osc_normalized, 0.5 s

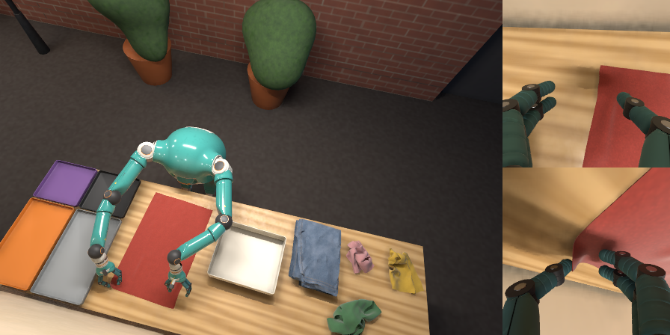R 816 -180 826, 49 30 -82, -62 78 -8, 32, tips 0 -25 145, 12 24 146, -12 24 146. L 774 192 897, 55 14 -82, 8 -99 -12, 79, tips 0 49 146, 12 -47 147, -12 -47 147. Base. Camera 832 508 2483, -48 -7 -87, -23 97 5

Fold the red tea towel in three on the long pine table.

[-0.044, -0.016, 0.155, -0.013, 0.001, 0.013, 0.47, 0.000, 0.000, 0.000, 0.000, 0.000, 0.000, 0.000, -0.007, 0.000, -0.080, 0.002, 0.069, -0.077, 0.037, -0.064, -0.26, 0.000, 0.000, 0.000, 0.000, 0.000, 0.000, 0.000, 0.000, 0.000, 0.000, 0.000, 0.000]
